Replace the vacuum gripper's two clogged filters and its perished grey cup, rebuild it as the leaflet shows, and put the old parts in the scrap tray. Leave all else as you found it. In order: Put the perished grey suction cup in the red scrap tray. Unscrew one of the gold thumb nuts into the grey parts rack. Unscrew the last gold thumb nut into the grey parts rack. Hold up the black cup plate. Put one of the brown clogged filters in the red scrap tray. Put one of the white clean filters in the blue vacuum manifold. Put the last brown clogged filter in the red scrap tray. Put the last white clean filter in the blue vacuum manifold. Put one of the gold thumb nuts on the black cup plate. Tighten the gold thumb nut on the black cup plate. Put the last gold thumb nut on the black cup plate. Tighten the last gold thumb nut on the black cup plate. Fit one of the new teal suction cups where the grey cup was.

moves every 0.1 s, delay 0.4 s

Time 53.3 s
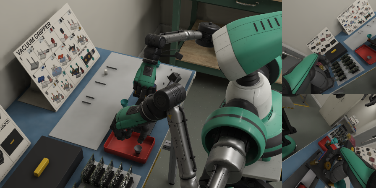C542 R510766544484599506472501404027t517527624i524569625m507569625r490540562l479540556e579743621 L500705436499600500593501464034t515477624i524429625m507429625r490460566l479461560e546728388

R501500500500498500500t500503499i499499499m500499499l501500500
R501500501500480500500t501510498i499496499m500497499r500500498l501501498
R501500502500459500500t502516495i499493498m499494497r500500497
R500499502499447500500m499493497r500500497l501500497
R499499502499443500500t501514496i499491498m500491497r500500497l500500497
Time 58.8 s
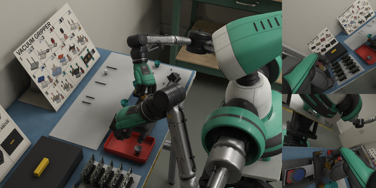C542 R510766544485598491548500412020t517530624i524565626m505565625r490540561l479539555e567746611 L499705436499600500593501464034t515477624i524429625m507429625r490460566l479461560e546728388

R501499497500558501500r500500501l501500501
R500499497500552501500t499502500i499495500m501496500r500500504l500500504
R500499498500531501500t498503501i499494500m501495500
R500499499500510501500m501495500
R500500500500500501500t500503499i499498499m500498499
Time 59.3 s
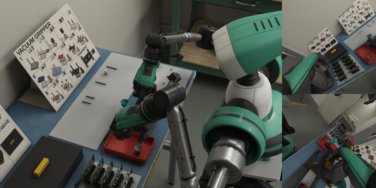C542 R510766544485599507468501405027t517527624i525569626m505569625r490540562l479539556e579745620 L500705437499600500593501464034t515477624i524429625m507429625r490460566l479461560e546728388

R500500501500493501500t501510497i499496498m500496498r500501498l500500498
R500500502500474500500t502515495i499493498m500494497r500500497l501500497
R500499502500455500500t501515495i499492498m500493497r500500497
R500499503499445500500t500515495i499491497m500492497r500500497l501501497
R499499502499442500500r500500497
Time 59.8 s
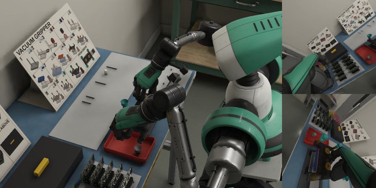C542 R510766543488599513428500431022t515528625i524565626m506566626r490540566l479539560e579742621 L499705436499600500593501464034t515477624i524429625m507429625r490460566l479461560e546728388

R498499502499441500500r500500497l500500498
R498498501499445500500t500511497i499493499m500494498l500500499
R499498500499466500500t500504499i500498499m500498499r500500501
R499499500500488500500t499500500i500501500m500501500l500500501
R500499500t499499500i500501500m500502500e498495499
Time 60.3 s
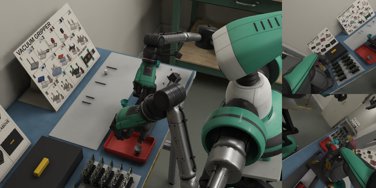C542 R510766544483599501498501400019t517531624i524564625m506565625r490540561l479540555e576746618 L500705436499600500593501464034t515477624i524429625m507429625r490460566l479461560e546728388

Rt499498500i499502500m500502500
Rt499498500i500502500m500502500
Rt499498500i500502500m500502500
R500500500500504500500
R501500499501524500500i500501500
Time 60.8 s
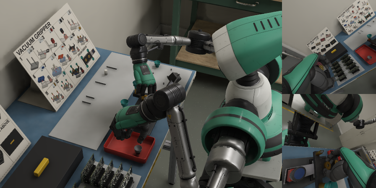C542 R510766544485598492548500412023t517529624i524566625m507567625r491540561l479540555e567746611 L500705437499600500593501464034t515477624i524429625m507429625r490460566l479461560e546728388

R502500499501546500500t499498500r500500502l500500502
R502499499500556500500i500501500
R502499498500558501500t499498500r500500502
R501500497500557501500r500500502l500500502e518487514
R500500497500554501500t499501500i500498500m500498500r499500503l500499503e504494504
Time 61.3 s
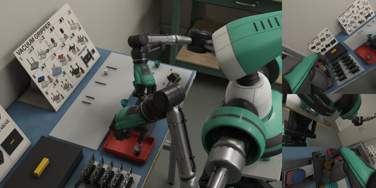C542 R510766544484599495535501406027t516526624i524569625m507569625r491540561l479540555e569746613 L499706436500600500593500464034t515477624i524429625m507429625r490460566l479461560e546728388

R500499498499536501500t500504500i500495500m500495500e497504498
Ri500495500
Rt500504500i500496500m500496500
R500499501501497500500t499500500i500499500m500499500
R501500501501480500500t500506498i499496498m499496498r500501499l501500498
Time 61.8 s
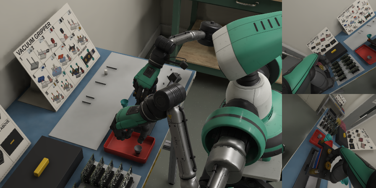C542 R510766544487598512437501422029t515525624i524569625m507569625r490540565l478540559e580743621 L500705436499600500593501464034t515477624i524429625m507429625r490460566l479461560e546728388

R501500502500459500500t501512497i498493498m499493497r500500497
R500500503499447500500t501515496i498491498m499491497l501500497
R499499503499442500500i499492498r500500497
R499499502499441500500i499491497r500500497l501501497
R498499502499442499500t499511497l500500498
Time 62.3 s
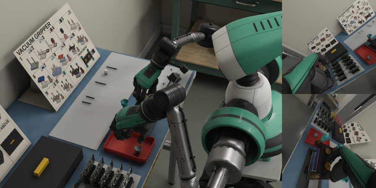C542 R510766543487598512437501423022t515528624i524565625m506566626r490540566l478539560e579744621 L500705436499600500593501464034t515477624i524429625m507429625r490460566l479461560e546728388

R499499501499459499500t500505499i499497500m500497499r500500499l501500500
Rt500500499i500501500m500501500r500500502l500500502
R500499500501514500500t500499500i500502500m500502500l500500502
R501500499501540500500t499499500i500502500m500502500e526499521
R502500499501555500500t499498500i499502500m500502500
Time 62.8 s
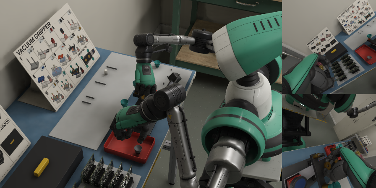C542 R510766544484599495534500406019t517530624i524564625m505565626r490540561l479540555e569748613 L500705436499600500593501464034t515477624i524429625m507429625r490460566l479461560e546728388

R502500498500559500500t500497500i499502500m500503500
R501500497500558501500t500498500i500502500
R500500497500557501500t499499501i500499500m501499500r500500502l500500502
R500499498500542501500t499503501i500494500m501494500r500500503
R500499499500519501500i500494500
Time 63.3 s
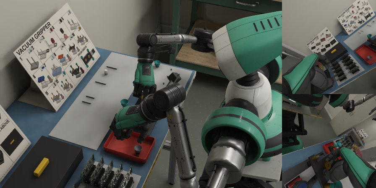C542 R510766544484599501500501400025t516528624i524568626m505567626r490540563l479539557e575747617 L500705437499600500593501464034t515477624i524429625m507429625r490460566l479461560e546728388

R500499500500503501500t500503499i500498499m500498499
R500500500500498500500t500508498i500497499m500497498r500501499l501500499
R501500501500484500500t501515496i499494498m500494497r500500497l501500497
R501499502500463500500t501517495i499492498m500492497
R500499502500448500500r500500497l501500497
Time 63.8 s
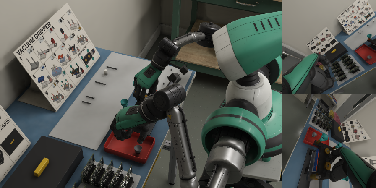C542 R510765543489599513428501431023t515527625i523565626m506565626r490540566l478539559e579744621 L500705436499600500593501464034t515477624i524429625m507429625r490460566l479461560e546728388

R499499502499443500500i499491498m500491497r500500497
R499499502499442500500r500500497l500500498
R499499501499442500500i499491497r500500497l500500498
R499499501499454500500t500508498i499495498m500496498r500500499l500500499e471496478
R499499500500478499500t500501500i500501500m499500500r500500502l500500501
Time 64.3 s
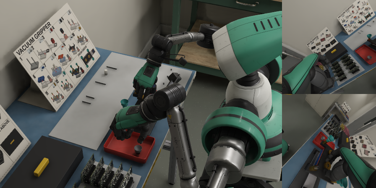C542 R510766544484598507467501406020t516530624i524565625m506565625r490540563l479539556e579746620 L500705436499600500593501464034t515477624i524429625m507429625r490460566l479461560e546728388

R500499499501508499500t500499500m500501500r500500502
R501499499501536500500t499499500i500501500m500502500
R502500499501553500500t499499500i500502500m500503500
R502500499500558500500t500498500i500503500m500503500
R501500498500559500500t500497500i499503500m500503500
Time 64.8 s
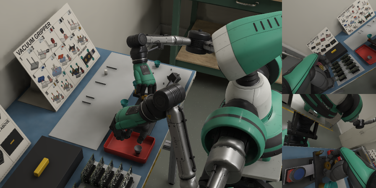C542 R510766544485598492548500412021t517529624i524566625m507565625r490540560l479539554e567746611 L499706436499600500593501464034t515477624i524429625m507429625r490460566l479461560e546728388

R501500497500558501500m500502500r500500501l501500501
R500499497500546501500t499504500i500494500m500495500r500501505l500500505
R500498499500523501500i500494500e498492501
R500499500i500495500m500494500l500500503
R500500501500499500500t500503499i500499499m500498499
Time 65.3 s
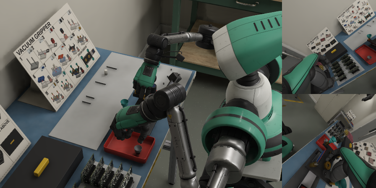C542 R510766544485599508462501408028t516526624i524569626m506569625r490540561l479540555e579745620 L500705437499600500593501464034t515477624i524429625m507429625r490460566l479461560e546728388

R500500501500488500500t500510497i499496498m500496497r500500497l500500498
R501500502500467500500t501516495i499493497m499493496l501500497
R501499503500451500500i499493498
R499499503499444500500t500514496i499492498m500491497r500500497l501501497
R498499502499441500500
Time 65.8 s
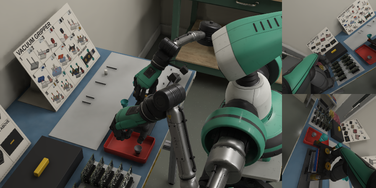C542 R510765543488599513428500430022t516528625i524565626m507566626r490541566l479539560e579742621 L499705436499600500593501464034t515477624i524429625m507429625r490460566l479461560e546728388

R498499501499441500500t498513496r500500497l500500498
R499498501499450500500r499500497l500500498
R499497500499472500500
R499496500r500501497l500501498
hold
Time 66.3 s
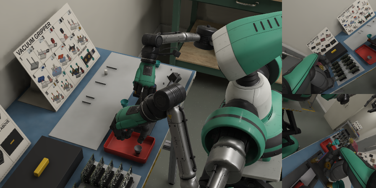C542 R510766544483599500505501400019t518531624i524565625m506566625r491541562l479540555e574746617 L500705436499600500593501464034t515477624i524429625m507429625r490460566l479461560e546728388

hold
R500497499t497514496r499501499l500501498
hold
Rt498508498i499495499m500495498r500501499l500500499
R500498499500501500500t500502500i500499500m500499500r501500500l500499501
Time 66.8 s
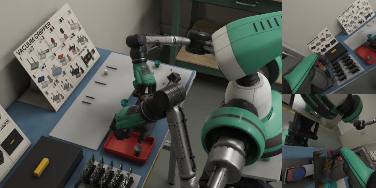C542 R510765544485598491549500413019t517531624i524564625m507566625r490541557l479541552e566747611 L500705437499600500593501464034t515477624i524429625m507429625r490460566l479461560e546728388

R500500499500510500500t500499500i500501500m500501500r501499501e507497506
R501500499501532500500i500502500m500502500
R501500499501550500500t500499500i500502500m500502500
R502501498500557500500t500498500i500502500m500503500
R502500498500559500500i500502500
R501499497500558501500t500497500r500500501l501500501
R500499497500550501500t498503500i499495500m500495500r499499509l501498508
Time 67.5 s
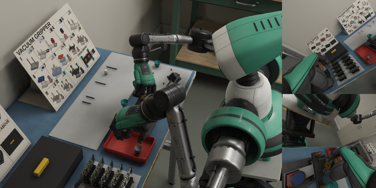C542 R510765544484599496529501404023t517528624i524567625m507567626r491541557l478541552e570746614 L499705436499600500593501464034t515477624i524429625m507429625r490460566l479461560e546728388

R500500498500528501500
Rt498504500m500494500
R500500501500499500500t500504499i500499499m500499499r500500501l500500501
R500500501500491500500t501511497i499497499m499497498r500500498l500501498e503498502
R501500501500472500500t501517495i499493498m499494497r500500497l501500497
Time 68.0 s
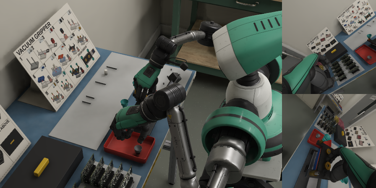C542 R510765544488599512433501426027t517526625i524568626m507569626r491540560l479540554e580742621 L500705436499600500593501464034t515477624i524429625m507429625r490460566l479461560e546728388

R501500502500453500500r500500497l501500497
R499500502499444500500t500516495i499491497m500492497r500500497l501500497
R498499502499442500500r500500497
R498499502499442500500r500500497l500500498
R498499501499447500500m500492497r500500497l500500498
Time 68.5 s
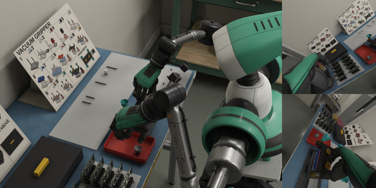C542 R510765544486598511442501419020t516530624i523565625m506566625r490540564l479539558e580742622 L500705436499600500593501464034t515477624i524429625m507429625r490460566l479461560e546728388

R499497500499467499500
R499496499500488499500r500501498l500501498
hold
hold
Rt498516495r500501499l500501499
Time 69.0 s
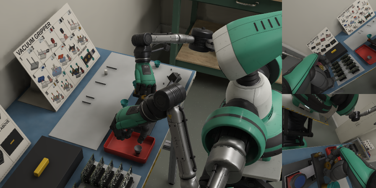C542 R510765544484598493540500408019t517531624i524565625m506565625r490540560l479539554e569746613 L500705436499600500593501464034t515477624i524429625m507429625r490460566l479461560e546728388

R500497499
Rt499511497i499494499m500494498
R500498499500501500500t500503499i500498499m500498499
R500500499500507500500t500499500i500501500m500501500r500499501l500499501
R501500498501528500500t500499500i500501500m500501500e518499516
